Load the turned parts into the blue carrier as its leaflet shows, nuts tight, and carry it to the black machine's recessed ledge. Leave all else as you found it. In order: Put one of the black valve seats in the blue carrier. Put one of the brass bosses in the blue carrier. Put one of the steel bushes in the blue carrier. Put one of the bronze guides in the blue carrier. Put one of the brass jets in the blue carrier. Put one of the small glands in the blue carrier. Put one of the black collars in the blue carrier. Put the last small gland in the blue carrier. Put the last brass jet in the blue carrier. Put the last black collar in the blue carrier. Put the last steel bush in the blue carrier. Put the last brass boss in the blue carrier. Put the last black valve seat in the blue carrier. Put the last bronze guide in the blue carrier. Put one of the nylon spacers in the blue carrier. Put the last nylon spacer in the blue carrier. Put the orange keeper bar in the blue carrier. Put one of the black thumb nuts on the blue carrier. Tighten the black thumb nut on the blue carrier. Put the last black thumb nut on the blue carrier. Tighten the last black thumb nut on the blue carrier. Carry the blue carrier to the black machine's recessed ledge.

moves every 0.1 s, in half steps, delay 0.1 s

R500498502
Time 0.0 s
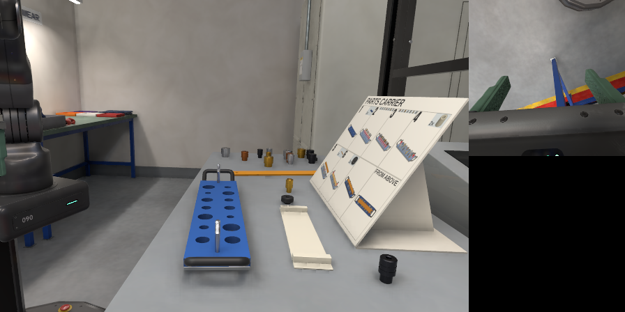C511 R402535355500600500538500593110e376422426

B503502502
B509506506
B518513513
B527520519
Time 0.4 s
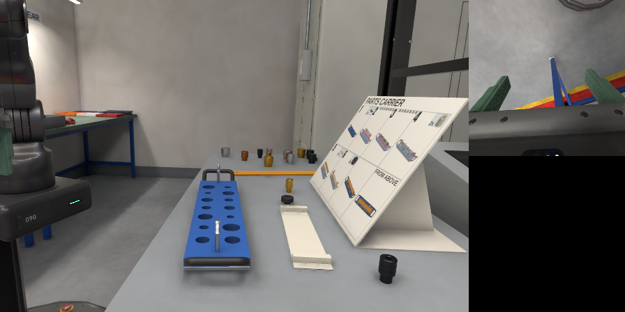C511 R406535356500600500537500593110e378422426

B536526525
R502500502 B542530530
B547534534
B551537536
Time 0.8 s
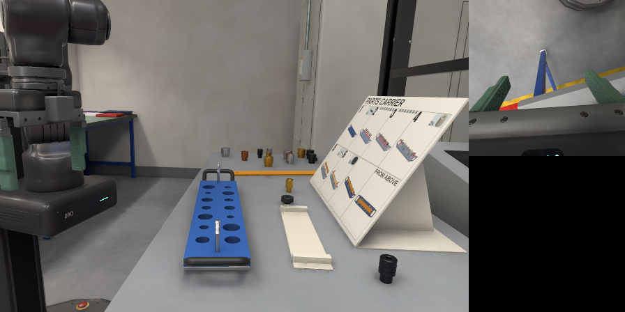C511 R429535365500600500531500595110e398422434

B553539538
B554540538
B553539538
B550537536
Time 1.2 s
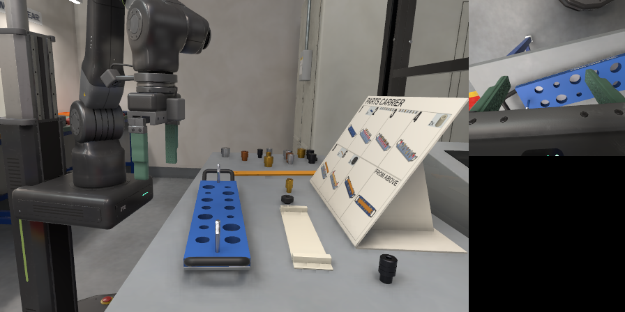C511 R471535385500600500518500598110e428422447

B546534533
B540529529
B534524524
B526518518
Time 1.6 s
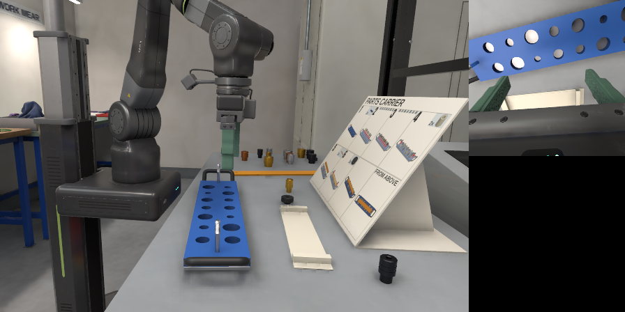C511 R501535404500600500509500600110e453422462

B517512512
B508506506
hold
hold
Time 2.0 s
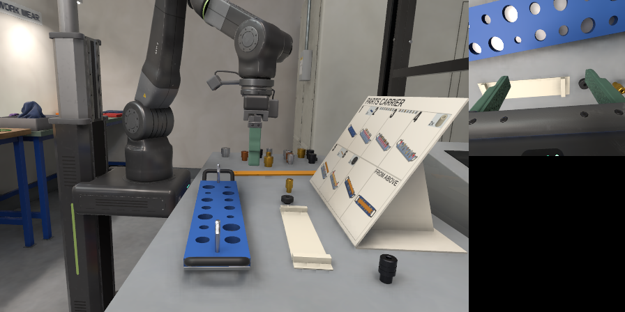C511 R510535411500600500506500600110e463422469

hold
hold
hold
hold
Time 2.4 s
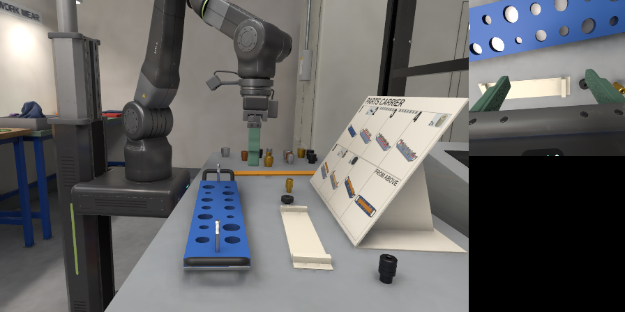C511 R510535411500600500506500600110e463422469

R502476498500500500460
R509454491500500500460
R527454468500500500460
R548470444
R562486428500502500460
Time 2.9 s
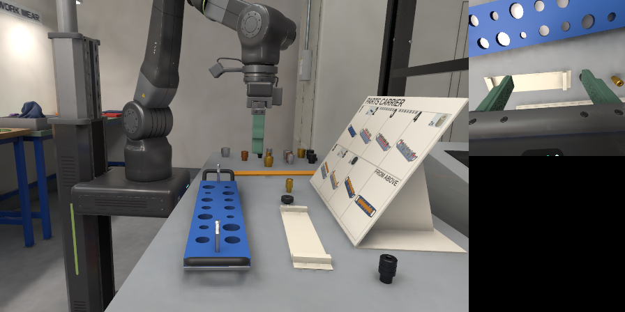C511 R512529409500600500506500600099e463422469

R567496423500502500463
R567500421
R567500421
R565498423
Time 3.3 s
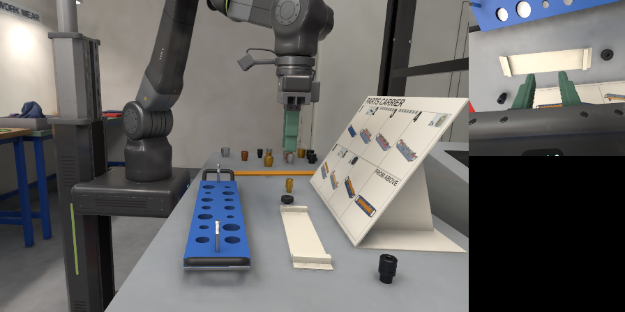C511 R527526391499600501507499600033e475430457

R565498423
R565498423498502498500
R565500423
R565504423
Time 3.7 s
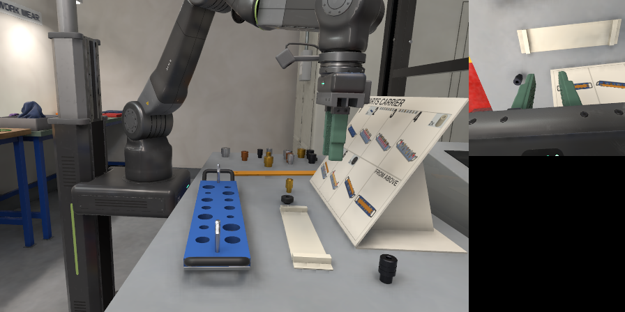C511 R542526374500600501507500600033e487443444

R564512426
R553536437
R541562451
R522574472
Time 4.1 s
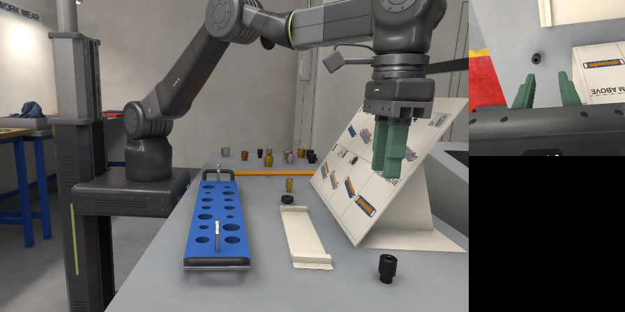C511 R555530358500600500508500600033e500463432

R509572491
R500556500
R498542502
R498522502
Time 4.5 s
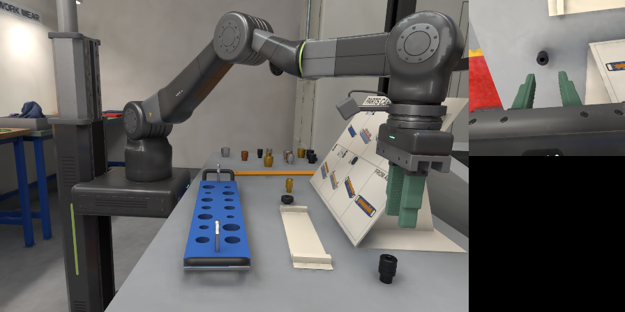C511 R559545354500600500508500600033e503473427

hold
hold
hold
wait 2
R497496505
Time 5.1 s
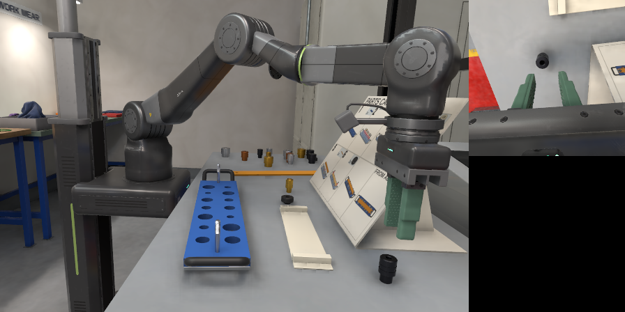C511 R559548354500600500508500600033e504473427

hold
hold
hold
R487514496
R478534489
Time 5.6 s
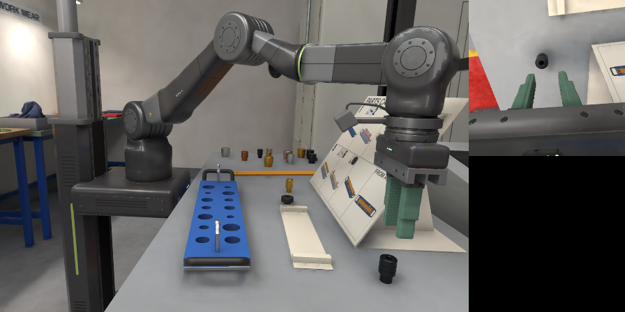C511 R559548354500600500508500600033e503473428

R483550493
R494554499
R498546502
R498532502
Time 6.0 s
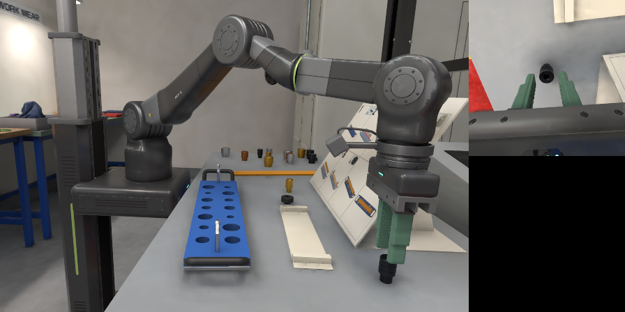C511 R556558353500600500508500600033e503475425

R496516503
hold
hold
hold
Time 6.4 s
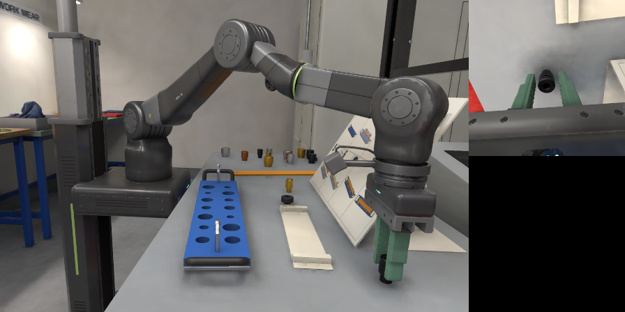C511 R556563353500600500508500600033e504477425

R498498502500502500467
hold
hold
hold
hold
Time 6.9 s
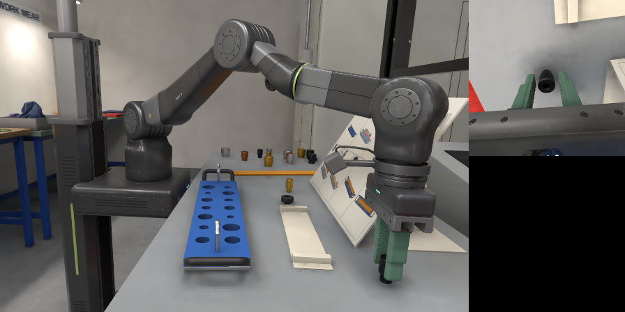C511 R556563353500600500509500600024e504477425

hold
R498482502
R498458502
R492432513
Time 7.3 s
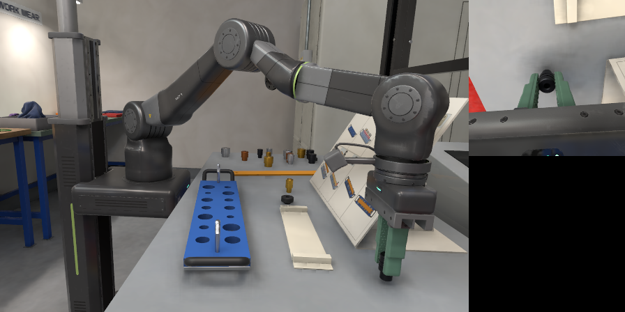C511 R556560353500600500509500600022e504476425

R478416532
R464424556
R451454580500498500500
R443482594
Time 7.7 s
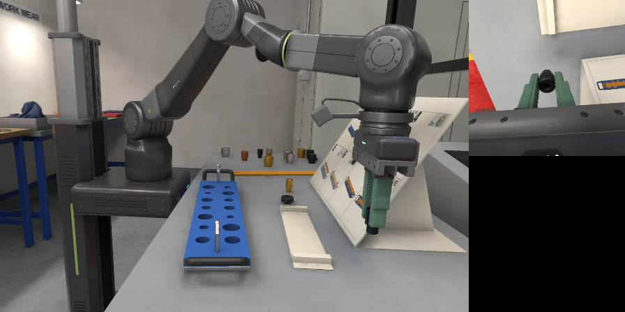C511 R550546361500600500509500600022e498462431

R440492596
R438496596
R440498596
R440498596
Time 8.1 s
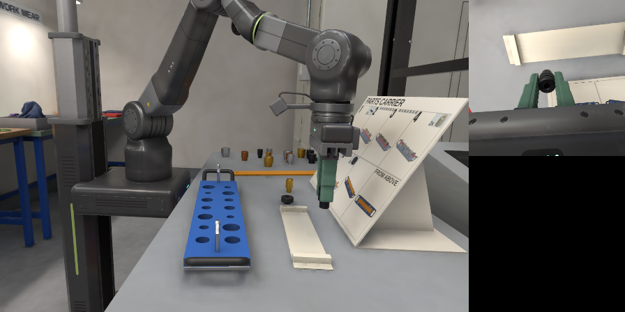C511 R538545381500600500508500600022e488443445

R440496596
R440496598
R438498596
R440498596
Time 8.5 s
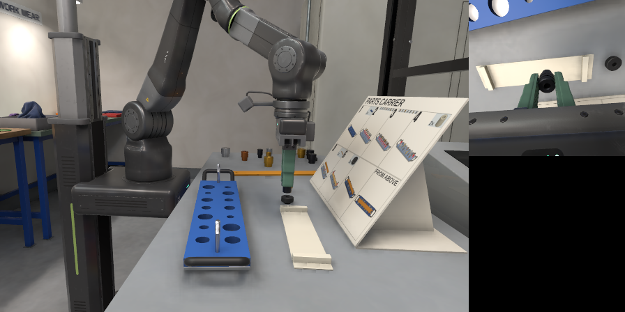C511 R525545402500600500508500600022e478431457

R440498596
R440498598
R438496596500498500500
R440496596
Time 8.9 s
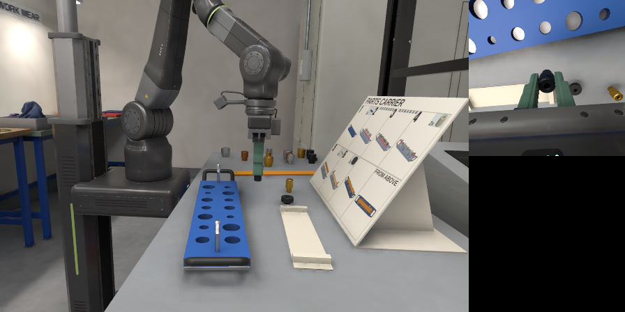C511 R512545423500600499508501600022e467423470

R440498596
R445508589
R453524574
R467536551
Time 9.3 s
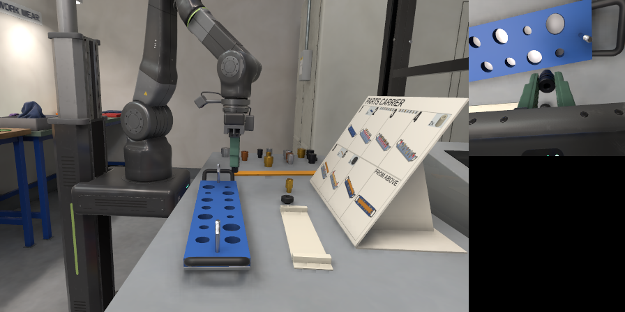C511 R499546442500600499507501600022e455417482

R484540527
R496530511
R498514502
hold
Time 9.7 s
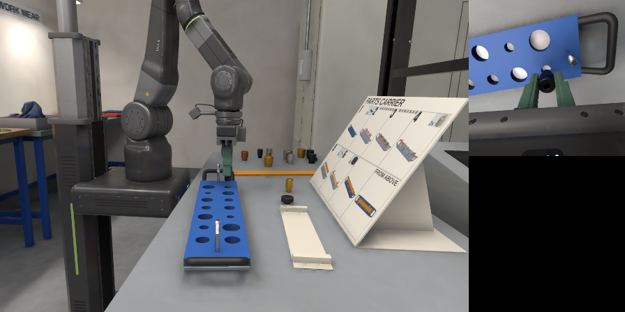C511 R496553447500600500507500600022e457418482

hold
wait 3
R502500500
hold
hold
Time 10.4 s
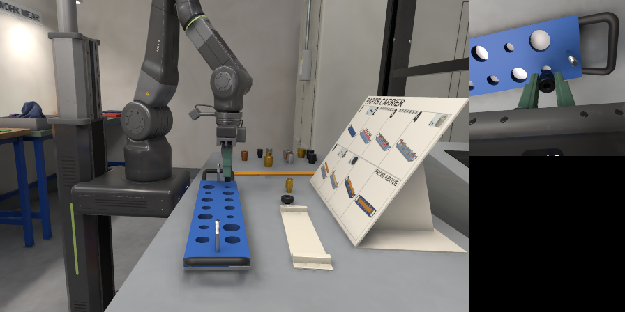C511 R496553447500600500507500600022e457418482

hold
R500500500
R500504500
R500508500
R498510500
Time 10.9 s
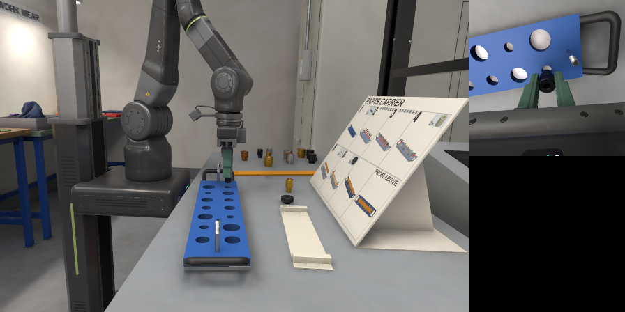C511 R496554447500600500507500600022e458418482

R498510500
R498510500
R500510502
R500510502
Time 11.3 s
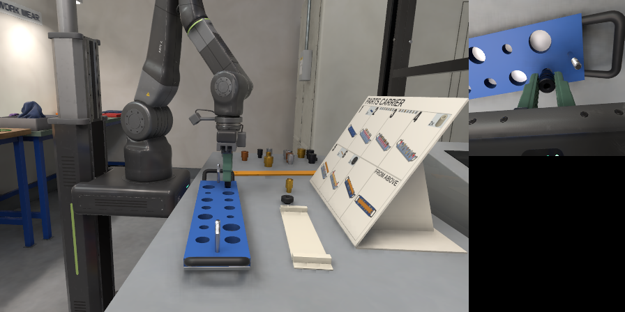C511 R496557447500600500507500600022e461419480

R498508500
R498508500
R500508500
R500508502
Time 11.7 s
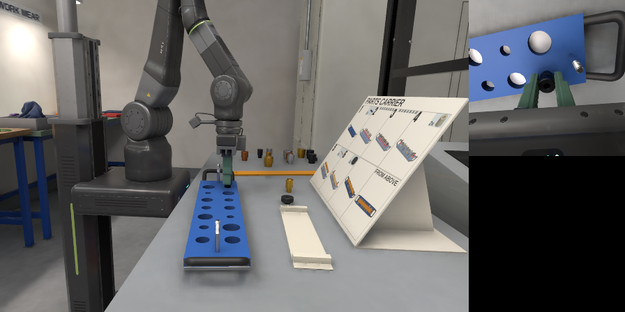C511 R496559447500600500507500600022e463420479

R498508502
R498508500
hold
hold
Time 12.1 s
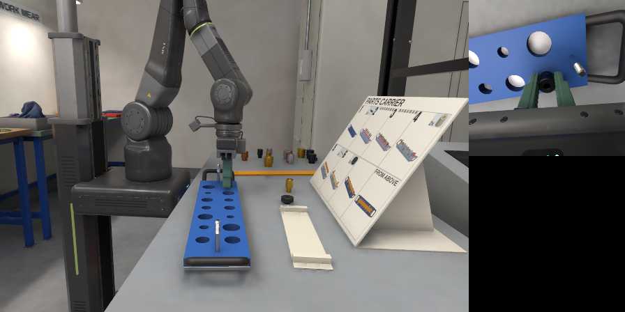C511 R496561447500600500507500600022e465421479

R500500502500500500523
hold
hold
hold
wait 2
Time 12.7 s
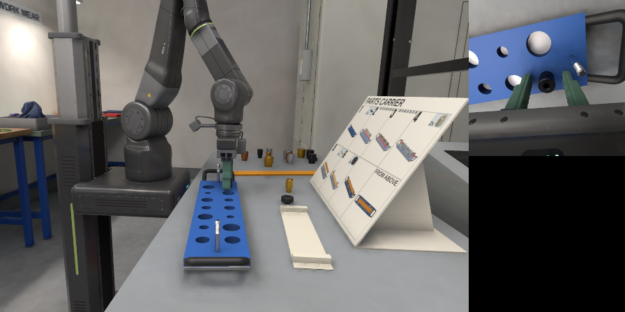C511 R496561447500600500507500600045e465421478

R498496500
R498476500
R501452504
R507434521
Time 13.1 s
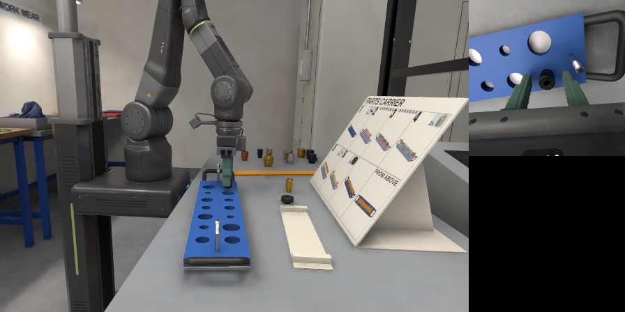C511 R496557447500600500507500600045e463420479

R516428542
R528446567
R538472587
R541492597
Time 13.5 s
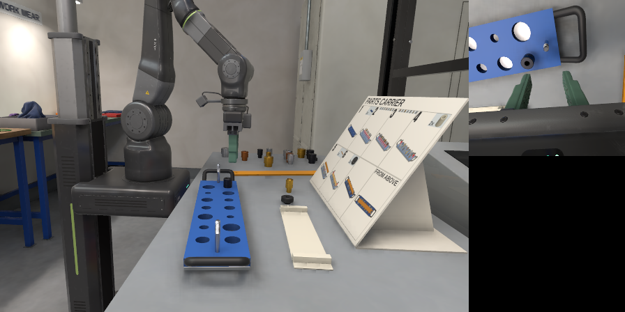C511 R501545458500600499507501600045e449416488

R541500599
R541502599
R541502599502498500500
R543500597
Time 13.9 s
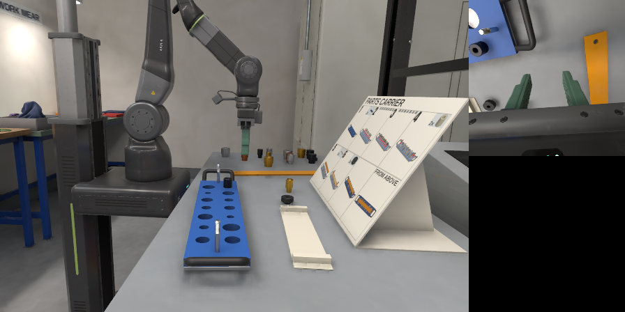C511 R510544479500600499507501600045e450416493

R543500597
R541502599
R541502599
R543502599
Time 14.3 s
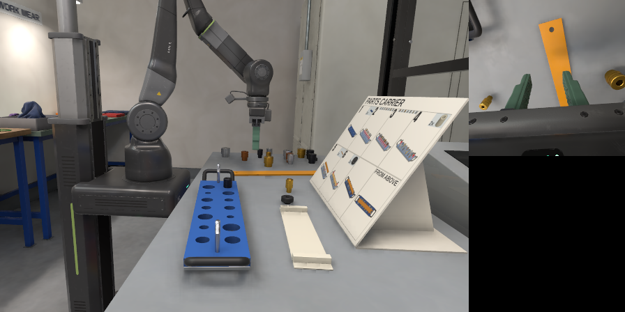C511 R519544500500600499506501600045e455417498

R543502599
R541502597
R541504595
R535518582
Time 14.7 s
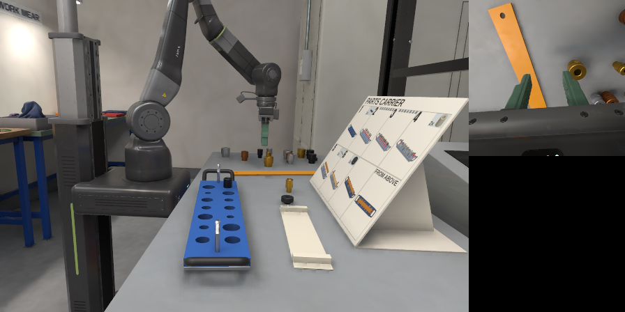C511 R528544521500600499506501600045e463420507

R528532565
R516540538
R506538515
R501524504
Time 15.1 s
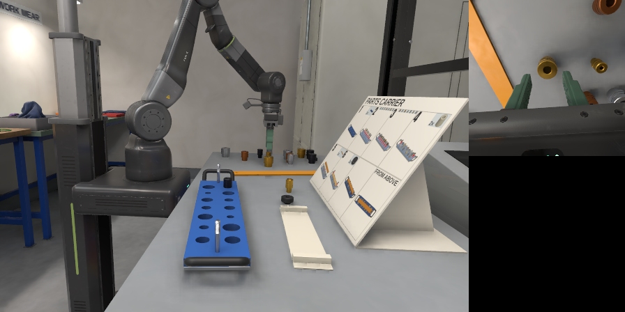C511 R533551533500600499506501600045e471424515

hold
hold
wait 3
R497498496
hold
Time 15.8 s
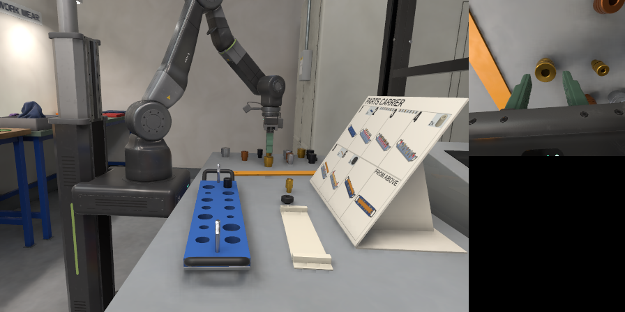C511 R533553533500600500506500600045e473425517

hold
hold
R498522498
R498542498
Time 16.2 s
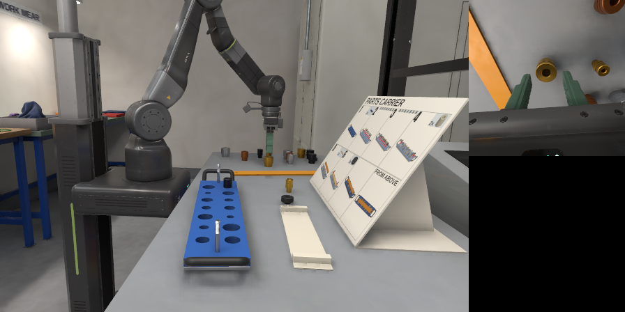C511 R533553533500600500506500600045e473425516

R500546498
R500534498
R498518498
hold
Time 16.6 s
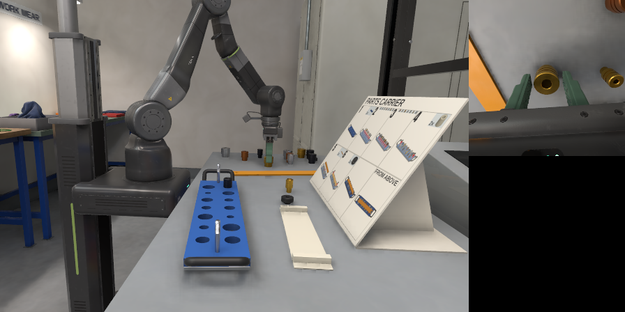C511 R533562533500600500506500600045e479429520

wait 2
R500500498500500500460
R500500498500500500460
R498498498500500500460
R498498498
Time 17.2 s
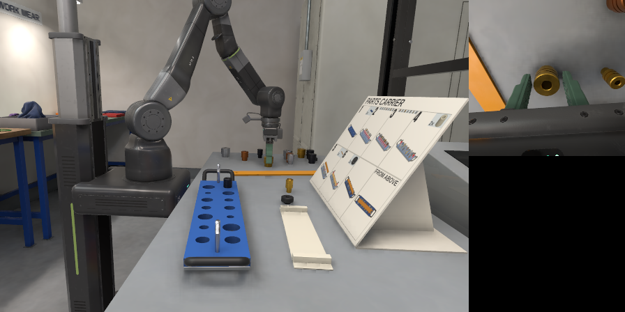C511 R533563533500600500506500600045e480429520

R498498500500500500490
R500498500500500500490
R500484498500500500490
R498460498
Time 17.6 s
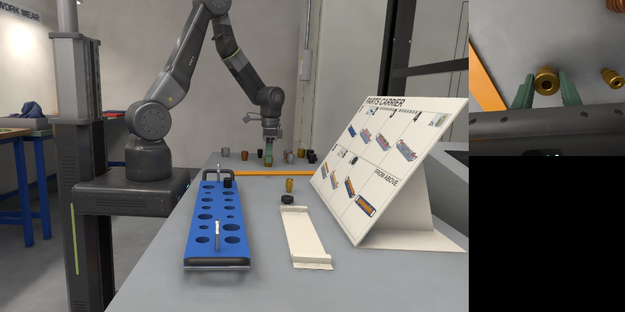C511 R533563533500600500506500600034e480429520

R494434489
R488416474
R480422446
R470450420500498500500
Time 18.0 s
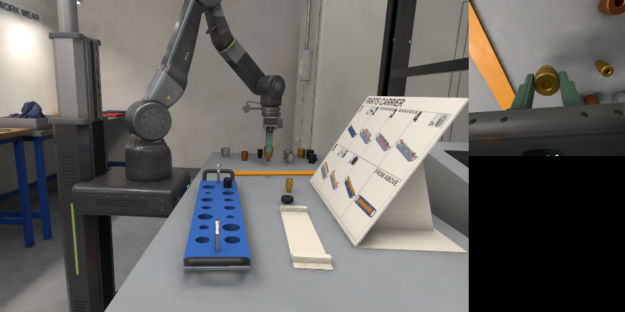C511 R532550530500600500506500600034e471424514

R463476404
R462492398
R462498397
R460500397
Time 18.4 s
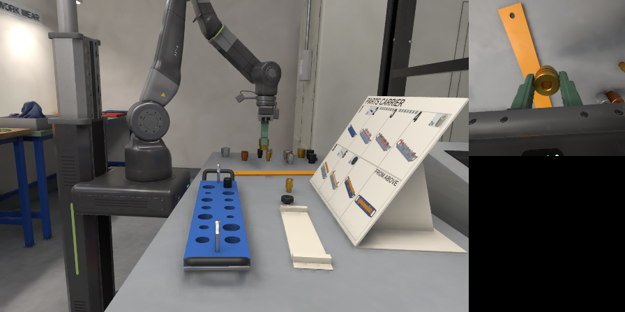C511 R525544511500600500505500600034e461419503

R460498397
R460498397498498500500
R462500397
R462500398
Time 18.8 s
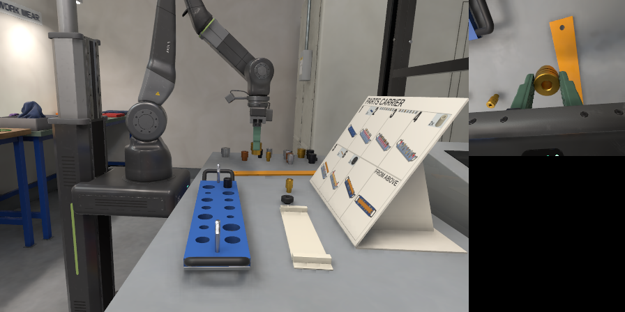C511 R517543489500600500504500600034e454417496

R462500398
R460500397
R462498397500498500500
R462498397
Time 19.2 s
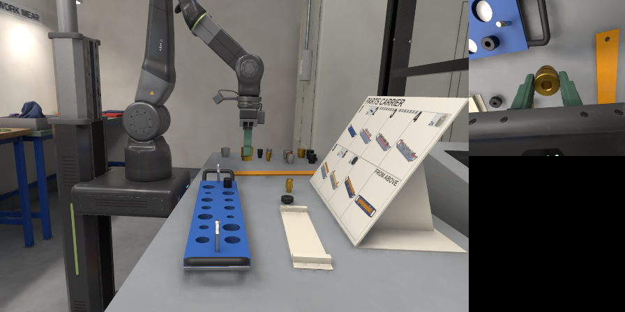C511 R509544467500600500504500600034e451416490

R462500397
R462504398
R466518410496498501500
R475538429
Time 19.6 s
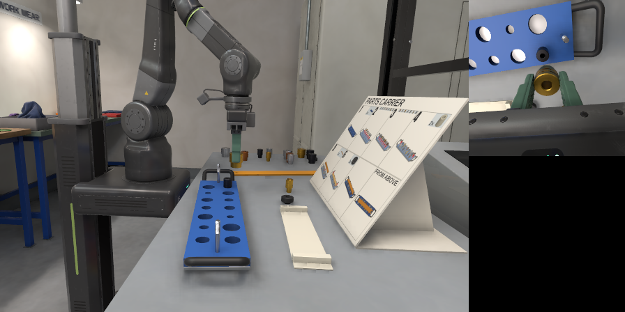C511 R501544445500600501503499600034e452417484

R483548454
R492546477
R497532492
R498514498500500500500
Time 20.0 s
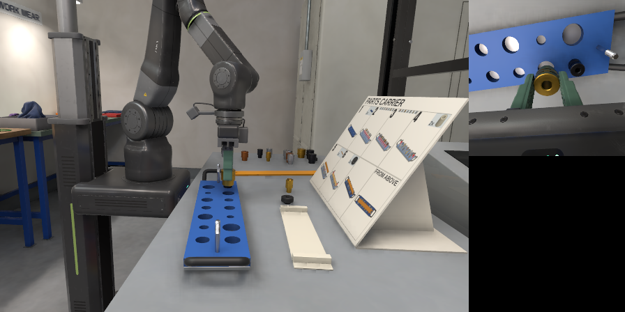C511 R497553434500600500502500600034e461420476

hold
hold
R500498502
hold
hold
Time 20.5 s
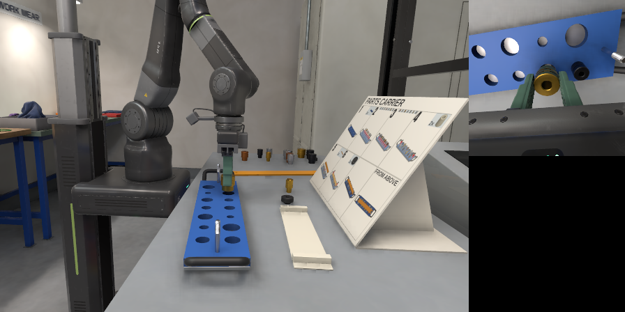C511 R497555434500600500502500600034e462420474

R501498504
hold
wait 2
R500500502
R500504502
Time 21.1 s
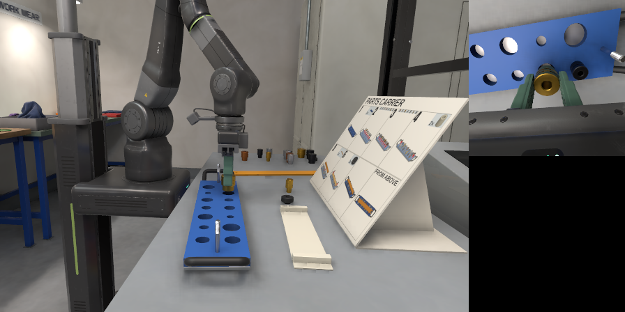C511 R497555434500600500502500600034e462420475

R500508500
R498508500
R498508500
R498508502
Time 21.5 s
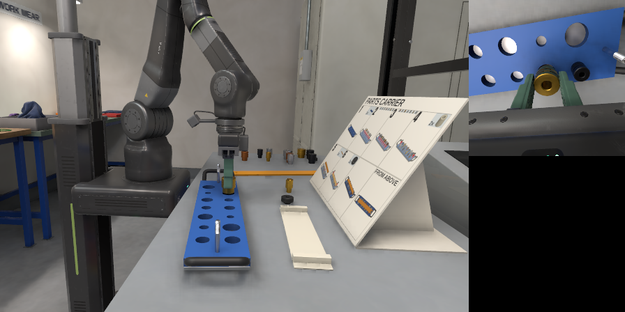C511 R497557434500600500502500600034e464421474

R500508502
R500508502
R498508502
R498508502
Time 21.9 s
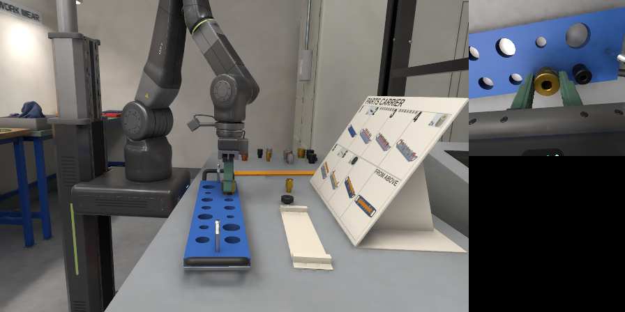C511 R497559434500600500502500600034e466422473

hold
hold
hold
R500500502500500500514
R500500502500500500509
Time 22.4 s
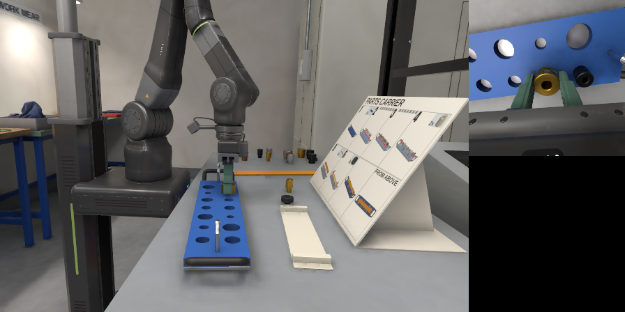C511 R497560434500600500502500600034e467422472

hold
hold
R498484500
R498460502
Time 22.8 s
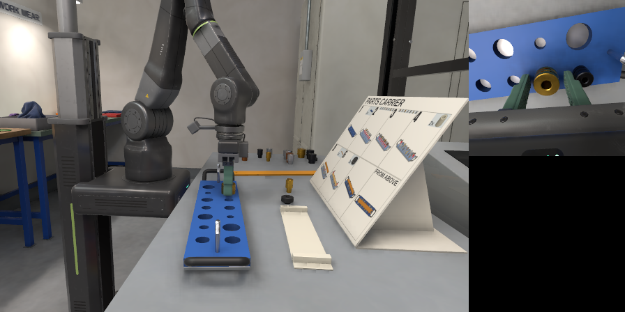C511 R497560434500600500502500600043e467422472

R507438517500506500500
R520426539500516500500
R534438564500524500500
R543466584500528500500
